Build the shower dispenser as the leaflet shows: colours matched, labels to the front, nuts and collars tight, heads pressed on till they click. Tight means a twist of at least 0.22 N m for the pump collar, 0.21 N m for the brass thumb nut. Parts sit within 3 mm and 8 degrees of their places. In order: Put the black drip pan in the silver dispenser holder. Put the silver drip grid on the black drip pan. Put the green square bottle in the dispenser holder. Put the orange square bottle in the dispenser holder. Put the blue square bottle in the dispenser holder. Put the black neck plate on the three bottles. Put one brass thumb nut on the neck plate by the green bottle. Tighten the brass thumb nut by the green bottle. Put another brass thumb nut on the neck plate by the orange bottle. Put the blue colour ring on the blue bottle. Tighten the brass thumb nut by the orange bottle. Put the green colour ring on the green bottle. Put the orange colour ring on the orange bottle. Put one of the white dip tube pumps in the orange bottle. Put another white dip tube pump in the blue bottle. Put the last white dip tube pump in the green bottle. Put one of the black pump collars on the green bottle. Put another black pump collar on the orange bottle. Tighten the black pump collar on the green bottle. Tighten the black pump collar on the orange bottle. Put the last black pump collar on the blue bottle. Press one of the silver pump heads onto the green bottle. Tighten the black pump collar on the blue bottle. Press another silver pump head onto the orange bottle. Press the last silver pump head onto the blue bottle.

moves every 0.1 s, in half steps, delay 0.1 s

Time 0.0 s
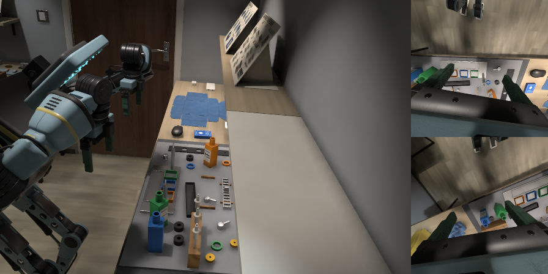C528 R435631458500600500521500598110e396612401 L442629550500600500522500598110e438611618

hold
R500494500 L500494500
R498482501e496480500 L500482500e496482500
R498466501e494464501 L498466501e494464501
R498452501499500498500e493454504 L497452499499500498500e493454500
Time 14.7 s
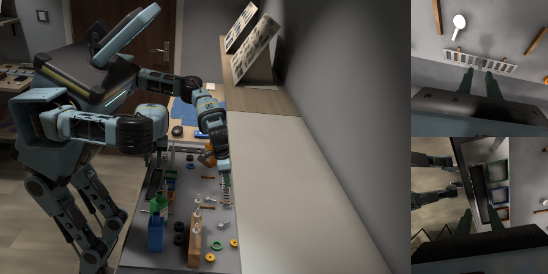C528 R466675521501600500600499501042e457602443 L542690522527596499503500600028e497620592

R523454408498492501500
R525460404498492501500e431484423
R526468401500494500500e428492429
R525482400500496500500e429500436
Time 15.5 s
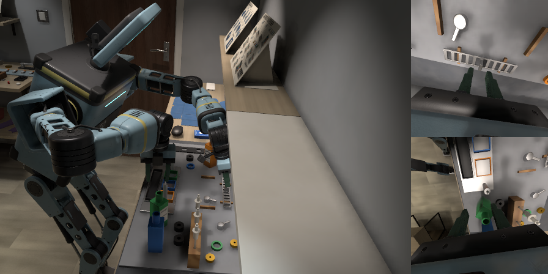C528 R475664479500600500599500510051e428602416 L542690522527596499503500600028e497620592

R508508460
R506504480
R501502494
hold
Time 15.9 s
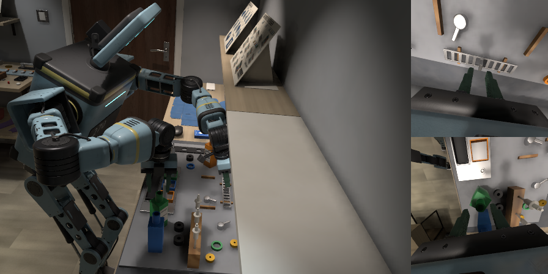C528 R477665471500600501599500511048e425604414 L542690522527596499503500600028e497620592

hold
R500500500
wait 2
L500512500e498500497
L500524500
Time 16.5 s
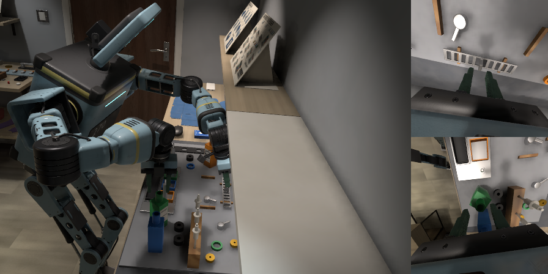C528 R477665471500600500599500511048e425604414 L542690522527596499503500600028e497620592

L500530500
L500532500
L500524500
L500516500
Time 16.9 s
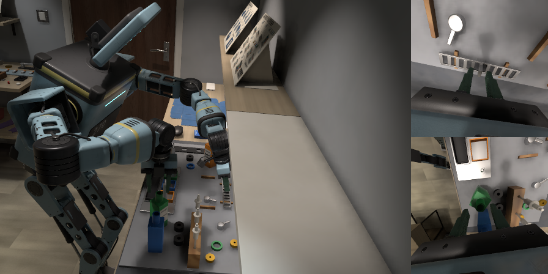C528 R477665471500600500599500511048e425604414 L542697522527596499503500600028e497623590

hold
hold
L500500500500500500472
hold
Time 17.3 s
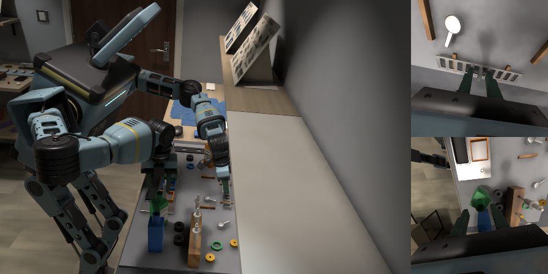C528 R477665472500600500599500511048e425603414 L542698522527596499503500600028e496624590

hold
hold
hold
hold
L497482499
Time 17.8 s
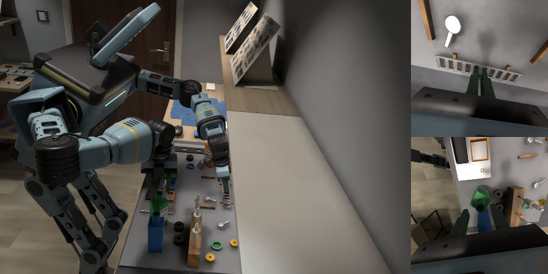C528 R477665471500600500599500511048e425603414 L542698522527596499503500600007e496624590

L493462500
L478456499
L460462499e504466518
L439470500e504466521
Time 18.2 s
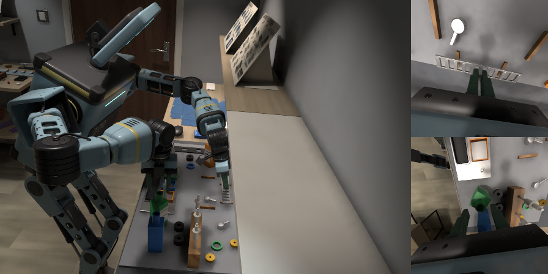C528 R477665472500600500599500511048e425603414 L538691522527596499503500600007e498618593

L418478501e504472521
L402486502e503478517
L395494502e502484511
L394496500e499488503
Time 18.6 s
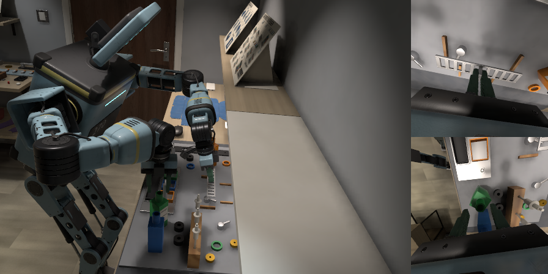C528 R477666472500600500599500511048e425604414 L520687523528596499503500600007e498613597

L394500500499500503500e499492494
L394504500e498496485
L392506501501500502500e496500479
L392504501e495502473
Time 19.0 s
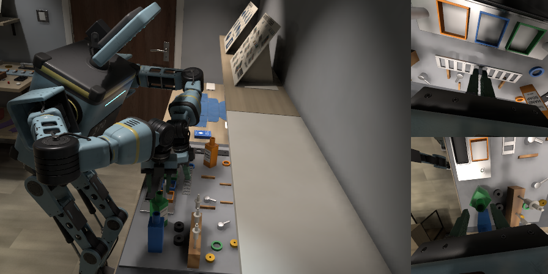C528 R477666472500600500599500511048e425603414 L496687523527596499503500600007e498612595

L397506501e493504466
L406510500501500502500e493508462
L420508500e492508465
L440506502e492508472
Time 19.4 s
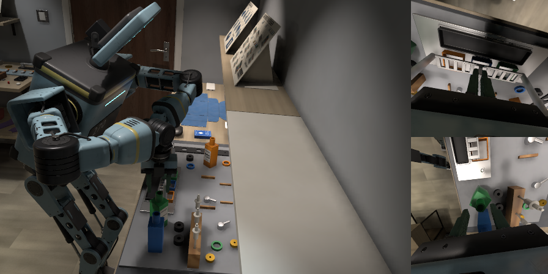C528 R477666472500600500599500511048e425604414 L475689524527596499503500600007e496613587

L460504499e495506480
L478504499e498504489
hold
hold
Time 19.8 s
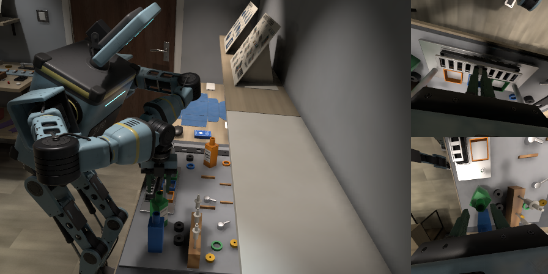C528 R477665471500600500599500511048e425604414 L467690524526596499503500600007e495614584

hold
hold
L506502501500500493500
L512504504502500485500
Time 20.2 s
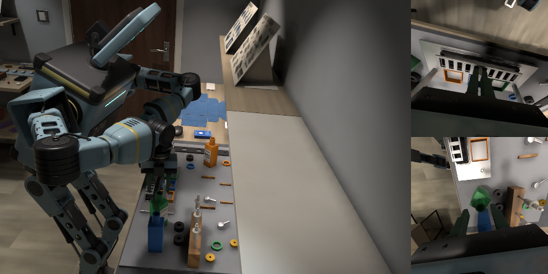C528 R477665472500600500599500511048e425604414 L468690524528596499503500600007e495614584

L510504505503500479500
L506504501503500479500
L500504500504500481500
L498506501503500486500
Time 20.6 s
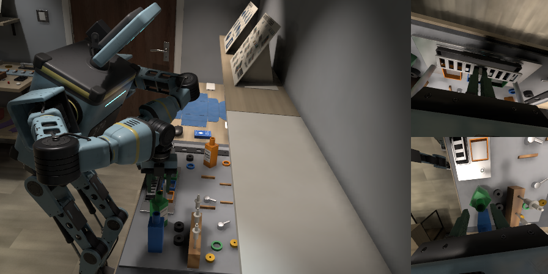C528 R477665471500600500599500511048e425604414 L469691525543590502503497600007e492613577

L500506500500500493500
L500510500501500497500
L500510500
L496506498
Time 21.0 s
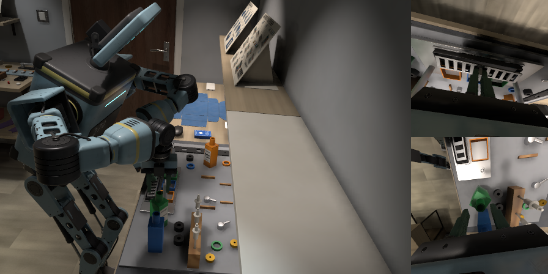C528 R477665472500600500599500511048e425604414 L469693525546589502503496600007e491614575

L494502494
L497504495498500508500
L501506497496500519500
L503508501496500524500e515506540
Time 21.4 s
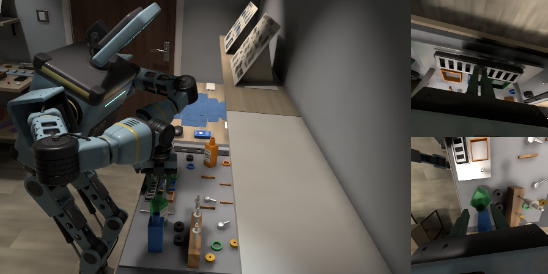C528 R477665472500600500599500511048e425604414 L468694524540592501503497600007e493615578

L503508501496500524500e513506536
L503508501496500517500
L502510503498500508500
L503508501
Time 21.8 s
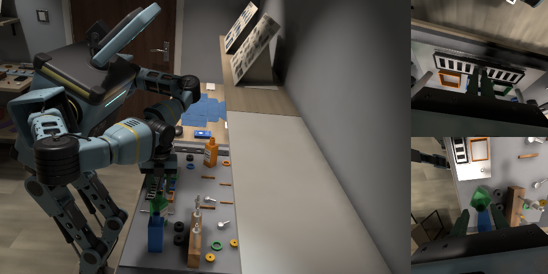C528 R477665471500600500599500511048e425604414 L469696524528596499503500600007e495617584

L501510502
L500508500
hold
hold
R503514501500498500500
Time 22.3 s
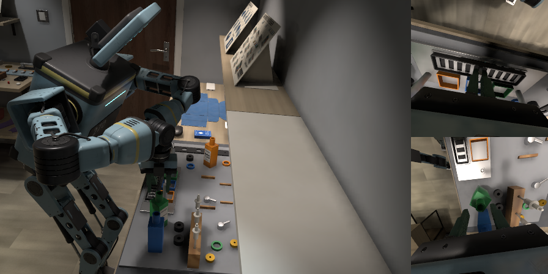C528 R477665472500600500599500511048e425604414 L469697524528596499503500600007e495617584

R504526502500496500500
R503534501
R502534499
R500526500
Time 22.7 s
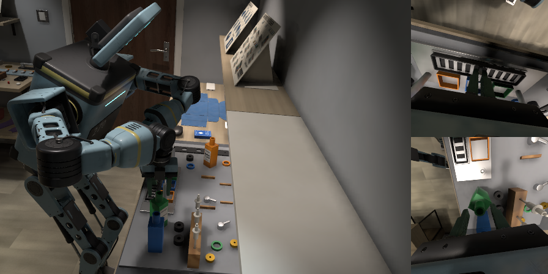C528 R477671472500600500599500512048e426607414 L469697524528596499503500600007e495617584

R500516500
R500510500
hold
hold
